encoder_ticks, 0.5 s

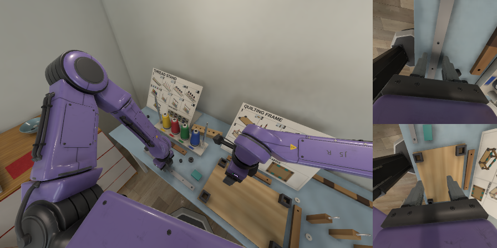R joints 117 40 75 134 79 94 -14, 320 -80 1031, 0 0 -100, 97 -26 0, 58. L joints 128 22 14 132 -88 -28 -14, 335 211 827, -1 0 -100, 95 -31 0, 38. Torso joints 779. Base. Camera 124 24 1491, 61 21 -77, 32 -95 0
3382,2500,2905,3568,2951,3115,1893,58,3508,2298,2210,3547,1052,1724,1888,38,779,0,0,2048

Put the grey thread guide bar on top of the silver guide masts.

3381,2500,2905,3568,2951,3115,1893,58,3477,2289,2209,3531,1006,1735,1924,38,780,0,0,2048
